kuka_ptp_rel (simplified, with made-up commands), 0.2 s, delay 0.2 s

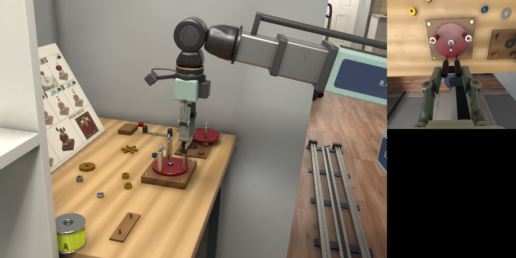R joints 1 100 81 63 0 -99 7, 645 -6 123, 0 0 -100, -14 -99 0, 38. Torso joints 620. Base. Camera 557 847 466, 8 -93 -36, -99 -10 4

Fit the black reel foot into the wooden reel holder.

PTP_REL {A1 -0.01, A2 -0.45, A3 -0.4, A4 -0.4, A5 0.00, A6 0.45, A7 0.01}
GRIP(30.1)
